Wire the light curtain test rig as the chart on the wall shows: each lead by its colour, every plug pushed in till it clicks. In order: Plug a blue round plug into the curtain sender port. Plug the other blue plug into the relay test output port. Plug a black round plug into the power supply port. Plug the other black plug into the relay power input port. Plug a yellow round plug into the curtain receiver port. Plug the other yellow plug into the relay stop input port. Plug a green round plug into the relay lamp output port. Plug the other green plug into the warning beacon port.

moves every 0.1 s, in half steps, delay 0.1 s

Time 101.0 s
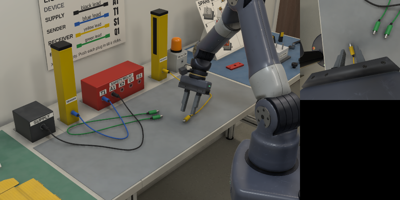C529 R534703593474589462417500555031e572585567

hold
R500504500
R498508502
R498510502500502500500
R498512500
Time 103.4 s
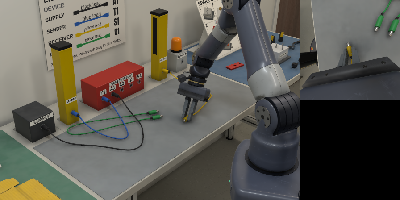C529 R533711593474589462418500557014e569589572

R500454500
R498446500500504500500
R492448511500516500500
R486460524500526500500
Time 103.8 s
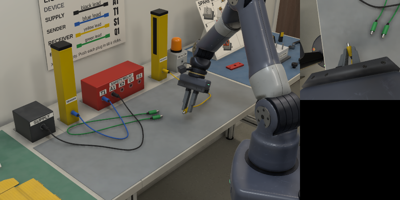C529 R533702593474589463418500558014e572585566

R484470532500532500500
R484478532500532500500
R484486530500534500500
R485492528500534500500
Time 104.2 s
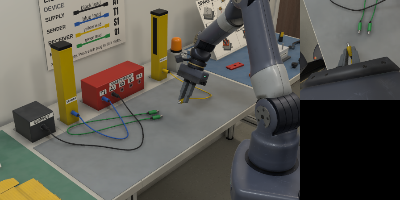C529 R529695600465589470435500576014e574582564

R483496527500532500500
R481500527500532500500
R481500527502534500500
R483498525502534500500
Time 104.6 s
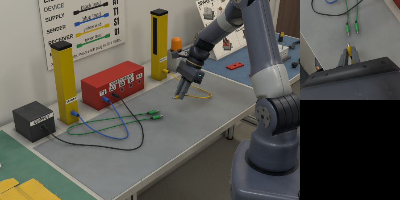C529 R526694606460589478453501588014e574582564

R484498523500532500500
R484500522500532502500
R484500522500534500500
R484498523500534500500
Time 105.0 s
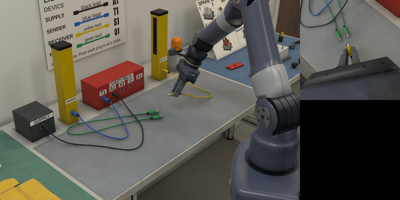C529 R522694611455589491480500598014e574582563

R483498525500532500500
R484498523502532500500
R482498523502532500500
R479498525500534500500
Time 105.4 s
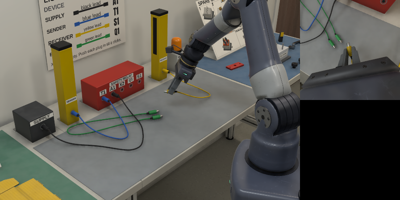C529 R518694617454589502505500600014e572582562

R479498527500534500500
R479498527500534500500
R479498529500532500500
R476500534500532500500
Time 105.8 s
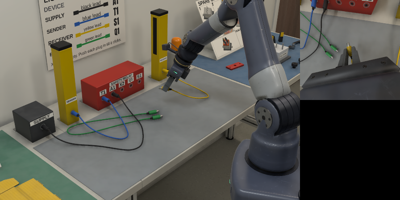C529 R513694623457589513530500595014e570583562

R471502539502534500500
R466506541502534500500
R460514544500532500500
R457524547500528500500
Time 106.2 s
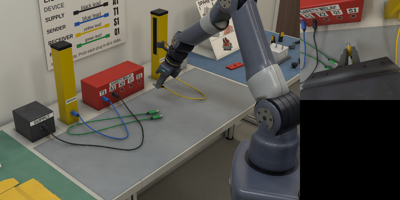C529 R507695630461589523550500586014e565586564

R458526543500524500500
R465522534502520502500
R473514526502514502500
R482508519500510500500
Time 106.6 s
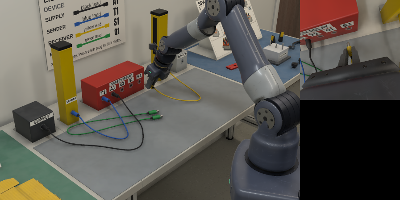C529 R498701640466589530566500575014e557593570

R490502508500506500500
R498500502
hold
hold
hold
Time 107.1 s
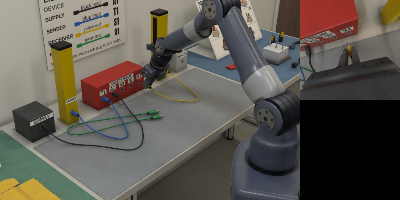C529 R496701642467589532569500572014e555596572

hold
R502498498
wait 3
R500498500
R499498504
R501498508
R501498508
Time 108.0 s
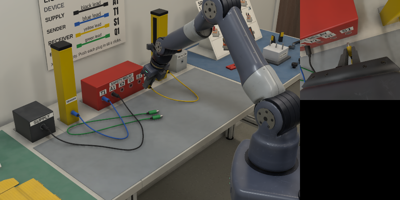C529 R496701643467589532569500572014e555596572

R499498508
R499498508
R499498508
R498498510
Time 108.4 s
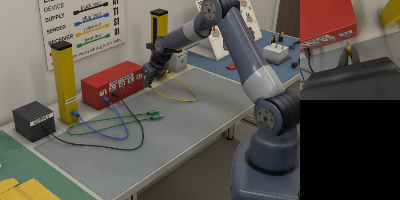C529 R495701645467589532569500573014e554597573

R496498509
R495498507
R495498507
R495500505
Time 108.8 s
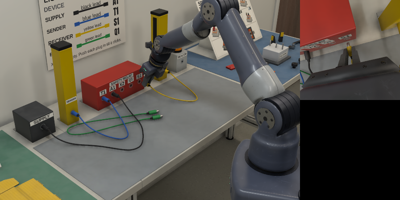C529 R494701647467589531569500572014e554598574

R495500505
R495498503
R495498503
R495498505
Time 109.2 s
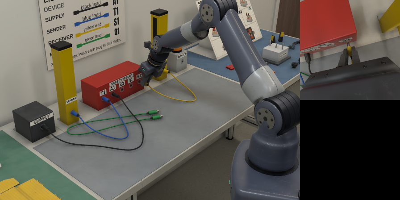C529 R493701648467589532569500572014e553600575

R493498505
R493498503
R493498503
R493498505
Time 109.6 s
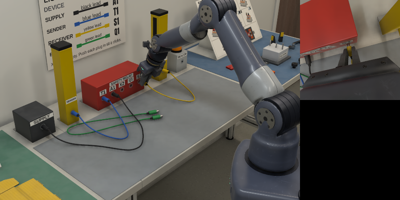C529 R492701649467589532569500572014e552601575

R491498504
R491498504
R491498506
R491498506
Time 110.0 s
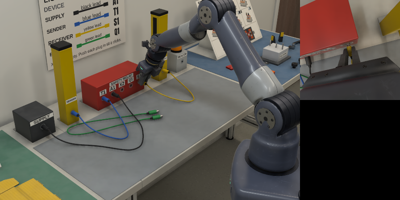C529 R491701650467589531569500572014e552602576

R488498508
R486498510
hold
hold
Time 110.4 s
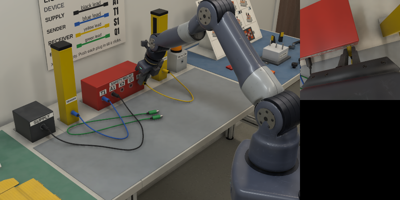C529 R490701651468589531569500572014e551603576

R495496503
R498496500
R500496498
R501496496
hold
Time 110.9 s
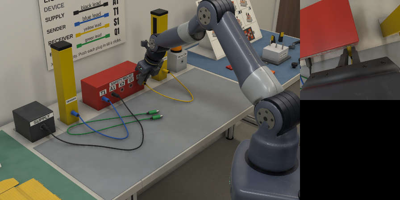C529 R490701651467589531569500572014e551602576

hold
hold
hold
hold
hold
R501496494
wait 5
R502498498500500500500
hold
hold
hold
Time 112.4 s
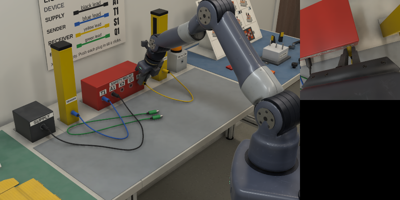C529 R490701651467589532569500572014e551602576

R500498498500500500518
hold
hold
R502498498
hold
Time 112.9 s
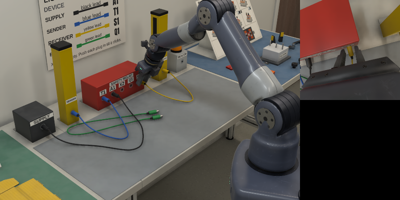C529 R490701651467589532569500572032e551602576

hold
R508484491
R515470482498500500500
R524462470
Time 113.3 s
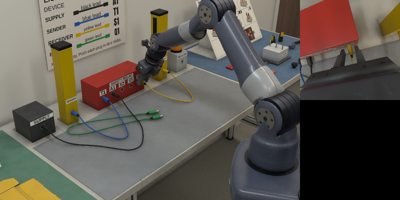C529 R491699650467589532569500572032e552601575

R530464459500506502500
R527472452500518502500
R521482451500530500500
R516490458500534498500
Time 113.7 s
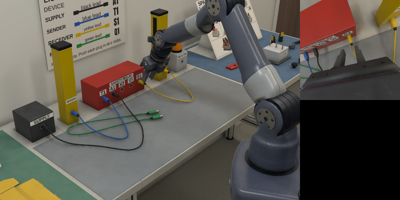C529 R496693641469589534575501566032e557592568

R512492466500536500500
R509492471500536500500
R507496473498536500500
R507498473498536500500
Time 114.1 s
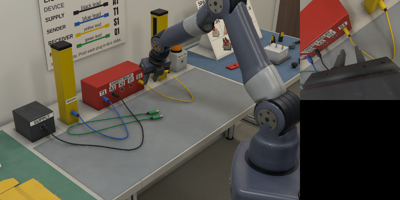C529 R498691634478589540589501546032e556588561

R507498473500536500500
R507498475500534500500
R507498475500536500500
R506498477500536500500
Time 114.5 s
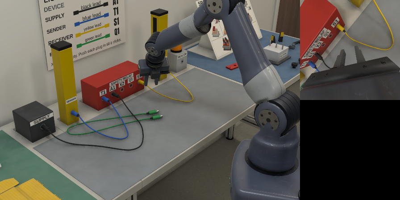C529 R500691628491589545598501518032e554587557

R504498476500536500500
R504500476500534500500
R504500476500534500500
R504500476500536500500
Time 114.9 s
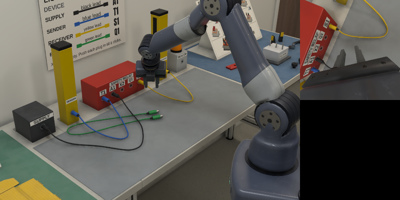C529 R501691623503589545600501492032e551587555

R504500476500536500500
R502502476498534500500
R502504478498534500500
R502508478500534500500
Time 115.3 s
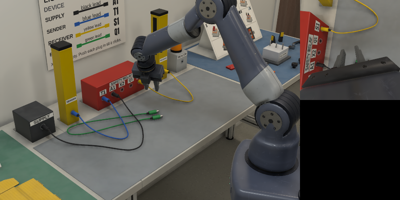C529 R501691619514589543595501469032e548589553

R504510478500536500500
R504510478500536500500
R502512478500534500500
R502514480500534500500
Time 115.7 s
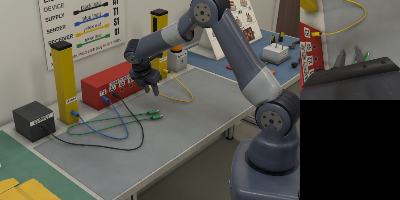C529 R501694613526589537582501442032e544592554

R504514480500536500500
R504518480500536500500
R502518480500534500500
R501518482500534500500
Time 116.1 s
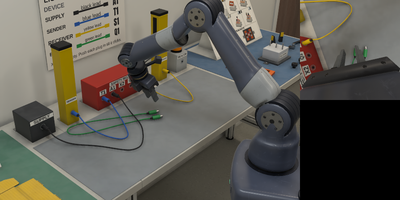C529 R502698609535589529563501423032e540595555

R499516484500534500500
R501518486500530500500
R500516490500524500500
R503510492500518500500
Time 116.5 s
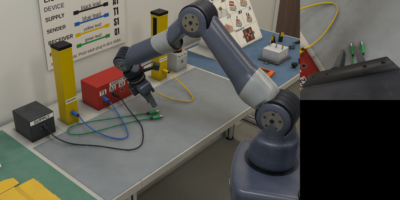C529 R501702606541589520543500410032e536600557

R503506494500514502500
R503502496
hold
hold
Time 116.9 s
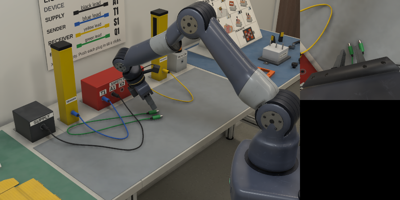C529 R501703605542589517536501407032e535602558

R500504500500502500500
R500508500500504500500
R500512498500504500500
R500516498500504500500
R500520498500504500500
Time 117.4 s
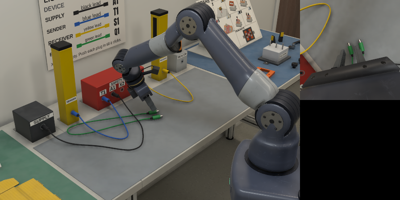C529 R501705605542589516534501406032e534603558

R502520500
R502516500
R502514500
R502512500
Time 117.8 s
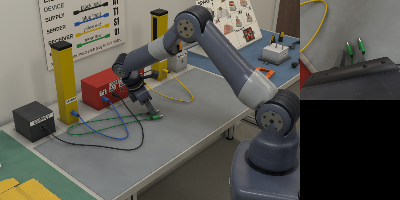C529 R501709605543589515532500405032e533605560

R502508500
hold
R500502498500500500468
hold
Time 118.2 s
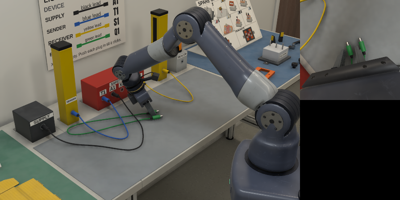C529 R501711605543589515532500405032e532606560

hold
hold
R502502502
hold
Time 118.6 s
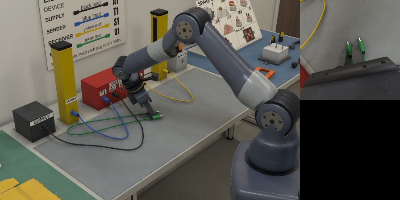C529 R501711605543589515532500405014e532607560

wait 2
R502488500
R504476501
R506464503500492500500
R507460507500484500500
